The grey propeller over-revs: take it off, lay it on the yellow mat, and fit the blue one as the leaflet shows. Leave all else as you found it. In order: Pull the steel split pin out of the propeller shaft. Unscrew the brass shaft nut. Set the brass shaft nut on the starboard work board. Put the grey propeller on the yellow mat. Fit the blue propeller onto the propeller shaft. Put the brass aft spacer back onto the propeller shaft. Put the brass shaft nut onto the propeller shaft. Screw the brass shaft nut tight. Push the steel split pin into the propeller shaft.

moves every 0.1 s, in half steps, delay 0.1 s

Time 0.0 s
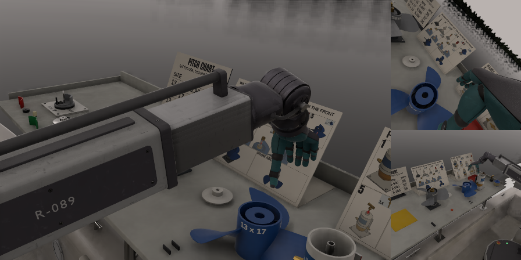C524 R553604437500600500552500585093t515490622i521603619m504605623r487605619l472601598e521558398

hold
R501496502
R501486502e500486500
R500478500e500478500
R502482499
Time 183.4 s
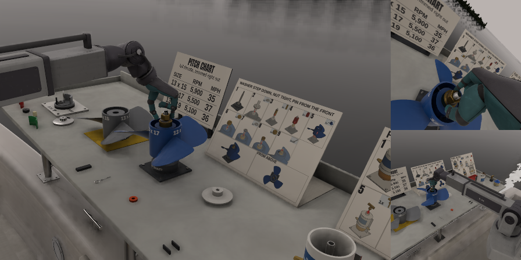C524 R480618546499600498590502544017t516522622i515574623m507533581r492530574l482531565e439569515

R504496501504388499500l500500504
R504496499504390501500m499501503l500502504
R504498501503390501500m499501502l500501502
R505498503503388501500m500501502
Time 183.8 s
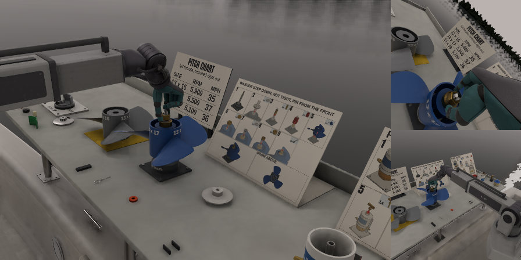C524 R480618545500600498529502596016t516522622i515572623m506535585r491531578l482532570e454568504

R504498501503388501500m500502501l500501501
R504498499503398503500m500501501
R503498501503434503500
R503500501501474502500
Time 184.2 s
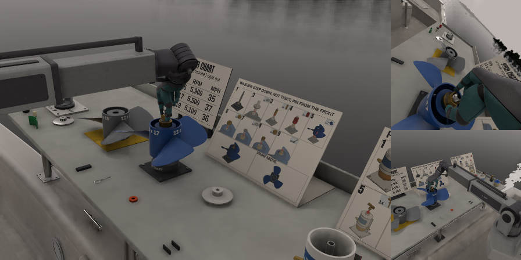C524 R481618546500600500455500590017t516522622i515572623m506536586r491531578l482532570e474568508

hold
hold
R503500501500502500500i500496500
R503500501500510500500t499504500i500493499
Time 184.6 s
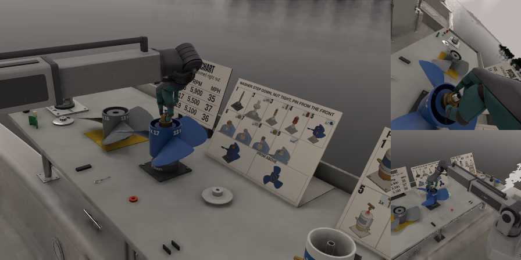C524 R481618545500600500451500587017t516522622i515572623m506536587r491531578l482532570e477568509

R501500502500546500500t499508500i500493499
R498500501500586500500t499510500i500495499
R498498501500608500500t500501500i500498500
R500498500501610497500t503509497i502487498m500499497r501499497l501499498
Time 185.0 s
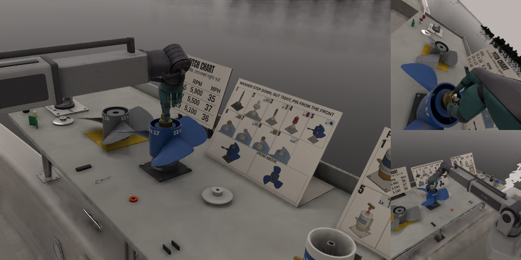C524 R481618546499600499492501600009t514528622i515567623m506536587r491531578l482532570e469568505

R500500500501610497500t504518493i504476494m500498496r501499496l501499496
R500502500499610498500t504522491i504473491m500498496l502499496
R500500500499610498500t503523491i504471491m500498496r500499496l502499496
R500500500499610496500t503523491i504470490m500498496r500499496l501500496
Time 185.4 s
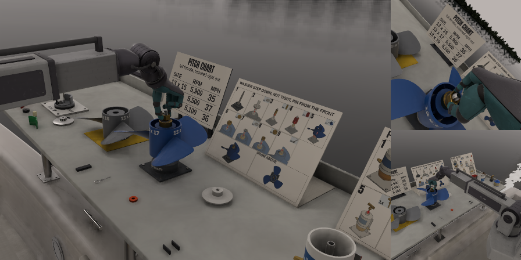C524 R481618546498600500567501574006t515530621i515566623m506534583r492530575l483531566e449568505

R500500500499610496500i505470490m500499496r500499496l501499496
R498500501499610496500m501499496r500499496l501499496
R498500501497610499500m501499496r500499496l501500496
R500500500497612499500t505524491m500499496r500499496
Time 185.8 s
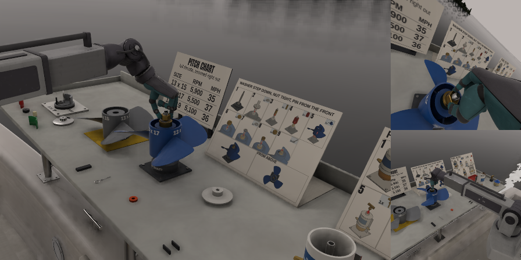C524 R481618546500600501600500502005t514530621i519566623m507533578r492529571l484530561e438569520

R501500502497610499500m500499496r500499496
R501500502498610501500m500500496r500500496l500500498
R499500503498612501500
R498500501496604501500t504519493i501477493
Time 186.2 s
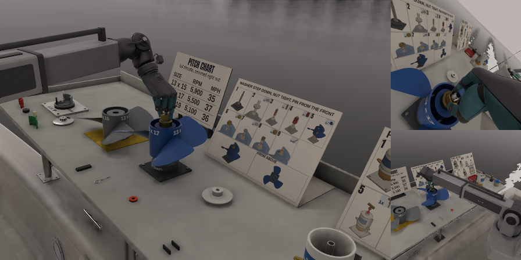C524 R481618546501600501569501428004t514529621i518565623m507532573r492528567l484531557e442569540

R498500501496562501500t501507498i499492498m500500501r500500501l500500501
R500500500499516503500t499500500i500501500
R500500500499458503500t499499500
R500500500499414503500i501500500m500500501
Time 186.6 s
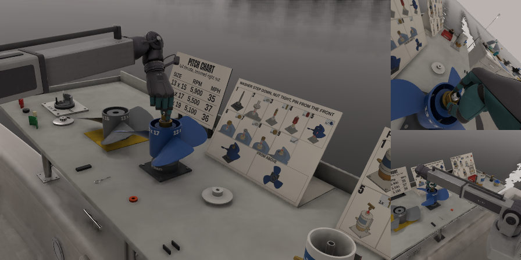C524 R481618546500600500543500410007t515528622i518567623m507532573r492528567l484531557e451569550

R498500501500394500500t500499500i501500500
R498500501502390499500t500497500i501502500
R500500500502388499500t500494500i499503500m500501504r500500503l500500504
R500500500502388499500i498503500m500502508l499501509
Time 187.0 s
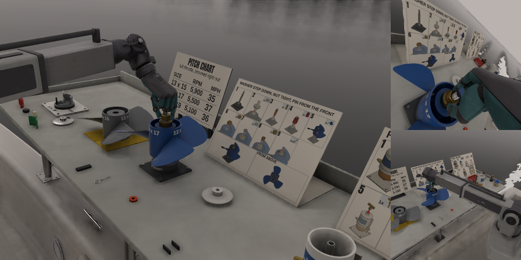C524 R481618546499600500594501465011t514526622i519571623m507532574r492528567l484531558e439569535

R500498500501388497500t501497500i497502499m499503509r499503506l499501506
R501498497501390497500t501500500m499503508r499502505l499500504
R504498499502390499500i498499500r499502505l500500502
R504500499503388501500m500501503l500501502
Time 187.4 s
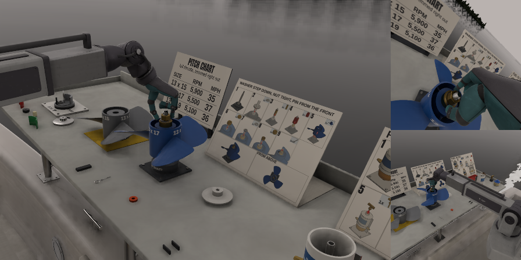C524 R481618546500600498590501544017t515522622i516573623m506535584r491530574l482531565e439569515

R504498499503390501500m500501502r500501503l500502505
R504498499504390501500l500501505
R503498501503388501500
R503500501503388501500
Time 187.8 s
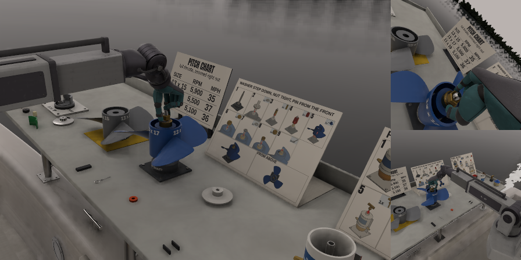C524 R481618545500600499529501596017t515523622i515572623m506536586r491531578l482532569e454569504

R503500501503388501500
R504500501501396504500
R504498501501434504500
R504500501501476502500
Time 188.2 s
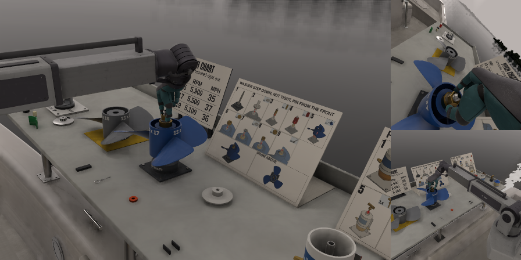C524 R481618546501600500455501589017t515523622i515572623m506536587r491531579l482532570e474569508

R500500500
hold
Rt500501500i500494499
Rt500504500i501491499
Rt500508500i501493499
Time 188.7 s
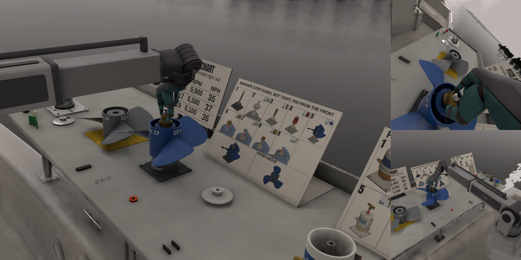C524 R481618545500600500451500587016t515523622i515571623m506536587r491531579l482532570e477569509

Rt500502500i500499500
Rt501511497i502488498m500499498r500499497l500500498
Rt502523491i504474492m500498496r500499496l501499497
Rt504531485i506464486m500498496r500499496l501499496
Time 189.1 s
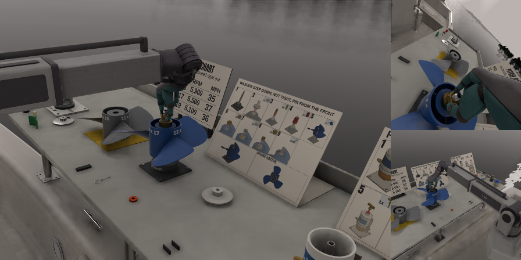C524 R481618546500600500451500587008t515528621i516566623m506536586r491531577l482532569e477569509

Rm500498496r500499496l502499496
Rt505532485i507464485m501498496r500499496l502500496
Rm501499496r500499496l501500496
Rm500499496r500499496l501499496
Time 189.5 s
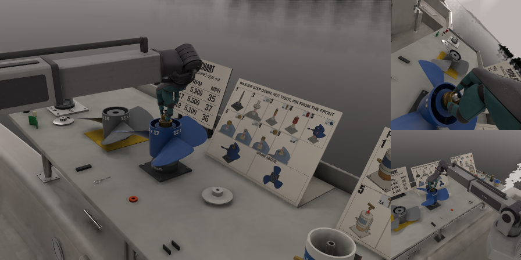C524 R481618546500600500451500587005t515529621i515565622m507533580r492530573l484531563e477569509

R502500499500502500500i507464485m500499496r500499496l500499496
R502500499500522500500m500499496r500499496l500500497
R502500499500544500500m500499496r500499496
R500500500500554500500m500499496r500500496l500501498
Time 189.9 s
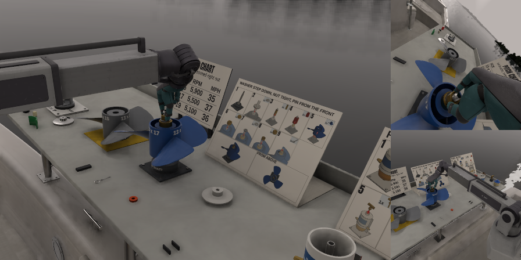C524 R481618546500600500461500592004t516530621i515565623m507532576r492529569l484530559e476569508

R500498500500554500500
R500498500500554500500m500500497r500500497
R500498500499556498500
R500498500499556498500t504531485m500501498r500500497
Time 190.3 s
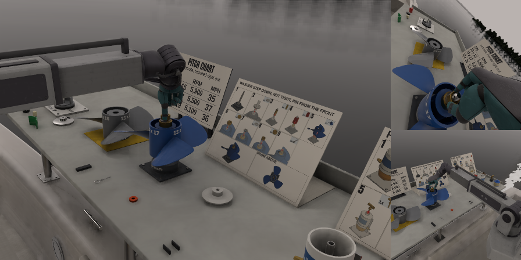C524 R481618546499600500500500600004t516530621i515565623m507532572r492528566l483531557e466569504

R499498498500556500500
R500498500502556499500
R500498500499556498500
R500498500499554498500
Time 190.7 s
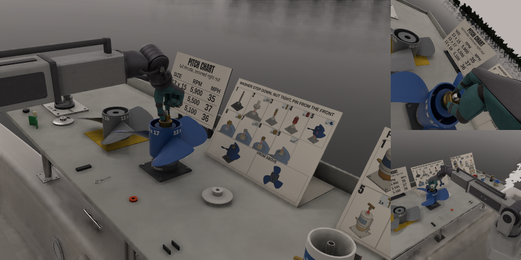C524 R481618546499600500541500591004t516530621i515565623m507533570r492528565l483531556e455569503

R500500500499554498500
R499498498499556498500
R500498500500556500500
R500498500500556500500
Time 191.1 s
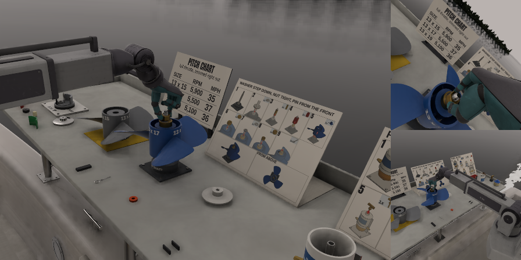C524 R481618546500600500574500568004t516530621i515566623m507533570r492528565l483531556e446569507

R500498500499556498500
R500498500497556499500
R502498499498554501500
R502498499500554500500
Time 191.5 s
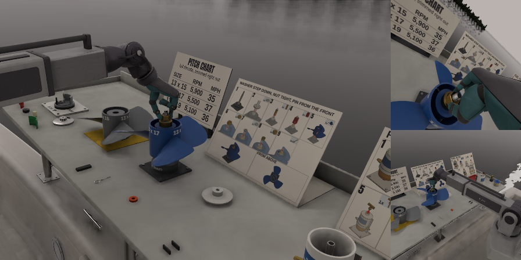C524 R481618546500600500595500533004t512530621i516565623m507533570r492528565l483531556e439569514

R501498497499556498500
R501498496498556501500t511532485m500500499
R501498496498556501500
R499498496498556501500
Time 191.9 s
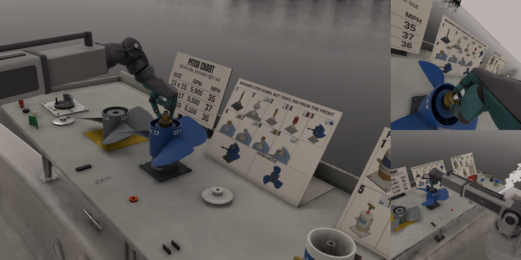C524 R481618546500600501600500493004t509529621i517565623m507533570r492528565l483531556e437569524

R498498494498554501500t514532484
R498498494498542501500t517532485
R497498492498528501500t520533484
R499498498500496500500
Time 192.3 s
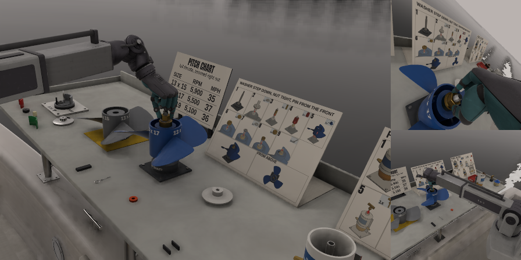C524 R482618547501600501592499461003t503530620i519563623m507533570r492528565l483531556e438569533

Rt524533483
Rt525534483i504467486
hold
Rt525535482
R500500500500500500500t526534483i504468487
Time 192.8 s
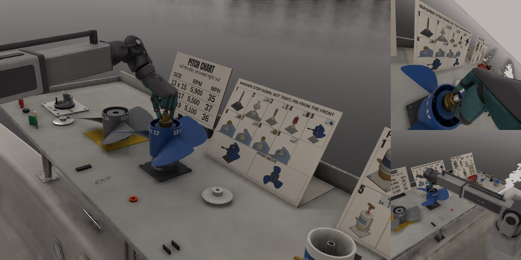C524 R482618547502600501594499466004t504529620i518563623m507533570r492528565l483531556e438569533

hold
hold
hold
Rt520532486i504470488
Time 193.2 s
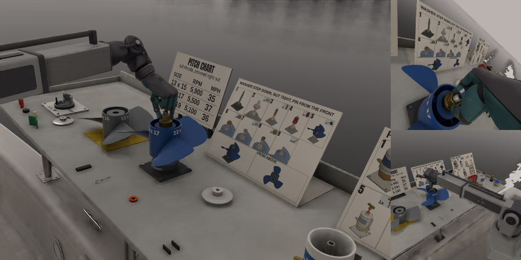C524 R482618547502600501594498467005t505529620i518563623m507533570r492528565l483531556e438569532

Rt511515496i500486496r500500499
R498498494t485491502i501501500r500500501l500500501
Rt484477508i501505501r499500500l499500500
R492498494i501505501r500500499l500500499
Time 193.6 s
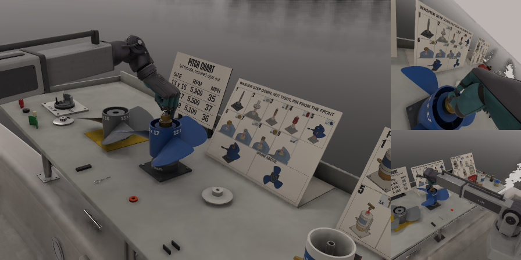C524 R483618547502600501594498466000t525546615i517561622m507533570r492528565l483531557e439569533

Rt485480506i501504501r500500499l501500500
Rt484480505i500504501l501500500
Rt481477503i500506500m500500503r500500502l500500502
Rt482470503i499509500m500501508r500501505l500500505
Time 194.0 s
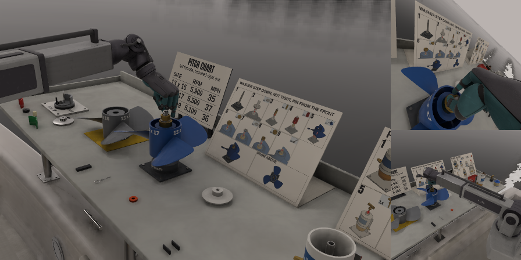C524 R483617548502600501594498465000t524539617i518566623m507533570r492528565l483531556e438568533

Rt479467503i498509500m500502509r500501505l500500510
Rt478466503i498505500m499502509r500501504l500499508
Rt494490501m499502508r500501503l499501507
Rt507508501m500501503r499501503
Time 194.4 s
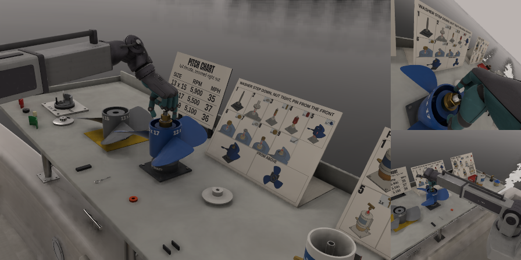C524 R482618546502600501594499465033t504507621i516575623m507534580r492529572l482530564e438569533

Rt511513501m500501503r499501503l500502505
Rt508510500m500501503r499501503
Rt504505500r500501503
Rm500501502
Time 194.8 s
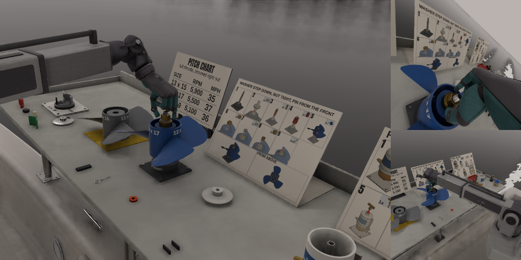C524 R482618547502600501594499466022t514518622i515575623m506536585r491531576l481532569e438569533

R500488500501502502500r500500501l501500501
R498470501m500500501
R500460500
R500460500
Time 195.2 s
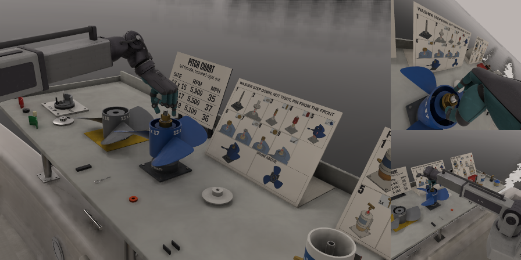C524 R481614547501600501594499465021t515520622i515575623m506536587r491531578l482532570e438566533

R502474499
hold
R502498499
hold
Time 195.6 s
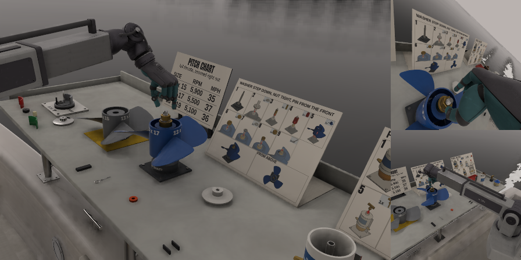C524 R481609546501600501594499465021t515520622i515575623m506536587r491531578l482532570e438561533

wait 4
Rt500496501i499506500
Rt500486502i500516499
Rt500476501i500523497
Rt500475499i500522496
hold
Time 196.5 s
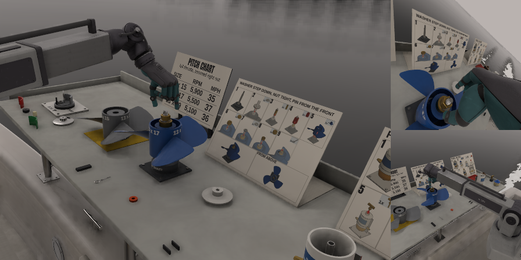C524 R481609546501600501594499465041t515507624i515590622m506536587r491531578l482532570e438561533

hold
hold
hold
R474494485498510501500t500502500i500498501
